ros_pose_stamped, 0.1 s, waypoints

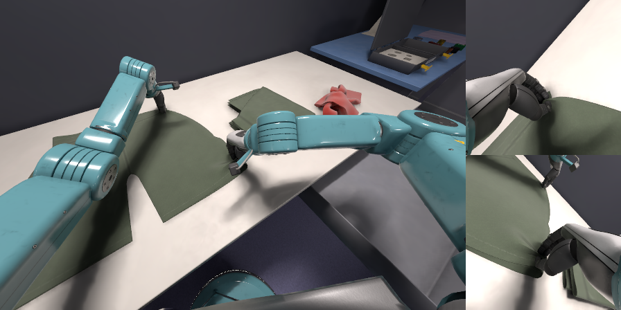R 491 -63 814, 1 0 -100, 94 34 1, 11, tips 17 39 120, 21 62 123, 4 67 123. L 777 197 815, 2 1 -100, -96 -29 -2, 10, tips 16 -40 120, 21 -61 123, 4 -68 123. Base. Head -8 52. Camera 212 -10 1201, 61 -8 -79, -14 -99 0
right_pose: {position: {x: 0.4910, y: -0.0631, z: 0.8144}, orientation: {x: 0.576, y: 0.818, z: 0.005, w: 0.004}}
right_gripper: {position: 0.0107}
right_thumb: {thumb_x: 0.0167, thumb_y: 0.0388, thumb_z: 0.1202}
right_index: {index_x: 0.0209, index_y: 0.0615, index_z: 0.1228}
right_middle: {middle_x: 0.0044, middle_y: 0.0675, middle_z: 0.1235}
left_pose: {position: {x: 0.7772, y: 0.1968, z: 0.8147}, orientation: {x: -0.802, y: 0.597, z: -0.007, w: 0.010}}
left_gripper: {position: 0.0101}
left_thumb: {thumb_x: 0.0163, thumb_y: -0.0397, thumb_z: 0.1199}
left_index: {index_x: 0.0208, index_y: -0.0614, index_z: 0.1227}
left_middle: {middle_x: 0.0042, middle_y: -0.0682, middle_z: 0.1232}
base: {forward: 0.0000, left: 0.0000, turn_left: 0.000}
head: {pan: -0.138, tilt: 0.908}

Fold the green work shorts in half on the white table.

right_pose: {position: {x: 0.4952, y: -0.0618, z: 0.8144}, orientation: {x: 0.576, y: 0.818, z: 0.005, w: 0.005}}
right_gripper: {position: 0.0259}
right_thumb: {thumb_x: 0.0154, thumb_y: 0.0258, thumb_z: 0.1241}
right_index: {index_x: 0.0209, index_y: 0.0683, index_z: 0.1251}
right_middle: {middle_x: 0.0044, middle_y: 0.0688, middle_z: 0.1249}
left_pose: {position: {x: 0.7733, y: 0.1957, z: 0.8138}, orientation: {x: -0.802, y: 0.597, z: -0.006, w: 0.009}}
left_gripper: {position: 0.0259}
left_thumb: {thumb_x: 0.0152, thumb_y: -0.0260, thumb_z: 0.1239}
left_index: {index_x: 0.0208, index_y: -0.0682, index_z: 0.1253}
left_middle: {middle_x: 0.0041, middle_y: -0.0692, middle_z: 0.1251}
base: {forward: 0.0006, left: 0.0000, turn_left: 0.000}
head: {pan: -0.132, tilt: 0.909}
